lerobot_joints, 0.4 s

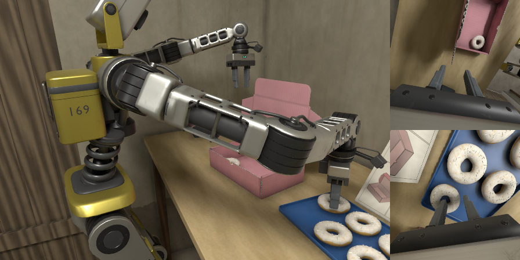R joints 60 54 -68 75 -106 84 -106, 495 -377 46, 0 0 -100, -81 -58 0, 39. L joints 98 17 -80 52 97 -103 -51, 564 120 285, -6 -14 -99, -100 -3 7, 44. Torso joints 426. Base. Camera -119 -773 477, 43 84 -32, 88 -47 -5
{"right_j1.pos": 60.3, "right_j2.pos": 53.8, "right_j3.pos": -67.6, "right_j4.pos": 75.4, "right_j5.pos": -106.2, "right_j6.pos": 83.8, "right_j7.pos": -106.4, "right_grip.pos": 35, "left_j1.pos": 97.6, "left_j2.pos": 17.5, "left_j3.pos": -79.8, "left_j4.pos": 52.0, "left_j5.pos": 96.9, "left_j6.pos": -102.6, "left_j7.pos": -50.7, "left_grip.pos": 40, "t1.pos": 425.9, "forward.pos": 0.0, "left.pos": 0.0, "turn_left.pos": 0.0}

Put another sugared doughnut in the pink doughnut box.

{"right_j1.pos": 58.8, "right_j2.pos": 52.8, "right_j3.pos": -68.1, "right_j4.pos": 74.3, "right_j5.pos": -106.9, "right_j6.pos": 81.7, "right_j7.pos": -106.4, "right_grip.pos": 35, "left_j1.pos": 97.6, "left_j2.pos": 17.5, "left_j3.pos": -79.8, "left_j4.pos": 52.1, "left_j5.pos": 96.9, "left_j6.pos": -102.6, "left_j7.pos": -50.7, "left_grip.pos": 40, "t1.pos": 425.9, "forward.pos": 0.1, "left.pos": 0.0, "turn_left.pos": 0.0}
